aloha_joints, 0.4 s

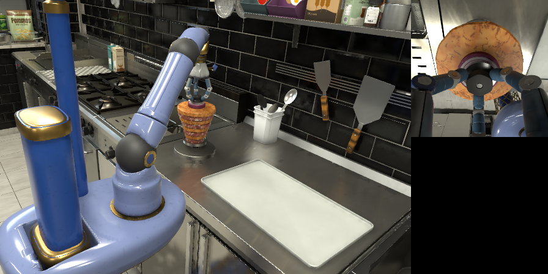R joints -18 39 33 59 -20 87 164, 516 315 258, 0 0 -100, -47 -88 0, 38, tips 0 -27 146, 22 12 146, -26 13 146. Torso joints 591. Base. Camera -312 -729 673, 59 69 -41, 78 -63 6
[-0.310, 0.688, 0.576, 1.022, -0.350, 1.519, 2.859, 0.27, 0.000, -0.027, 0.146, 0.022, 0.012, 0.146, -0.026, 0.013, 0.146, 0.591, 0.000, 0.000, 0.000]

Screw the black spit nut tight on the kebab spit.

[-0.251, 0.720, 0.711, 1.018, -0.443, 1.542, 2.083, 0.28, 0.000, -0.027, 0.145, 0.022, 0.013, 0.145, -0.026, 0.013, 0.146, 0.591, 0.000, 0.000, 0.000]
